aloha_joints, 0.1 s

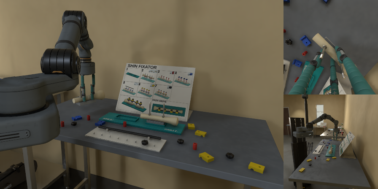R joints -35 -34 51 72 -18 67 31, 356 521 935, 0 0 -100, -33 94 1, 44. Torso joints 799. Base. Camera 109 -679 1273, 43 87 -26, 90 -44 2
[-0.609, -0.587, 0.898, 1.249, -0.311, 1.163, 0.533, 0.34, 0.799, 0.000, 0.000, 0.000]

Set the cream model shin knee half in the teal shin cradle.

[-0.545, -0.594, 0.838, 1.284, -0.314, 1.217, 0.155, 0.27, 0.799, 0.000, 0.000, 0.000]
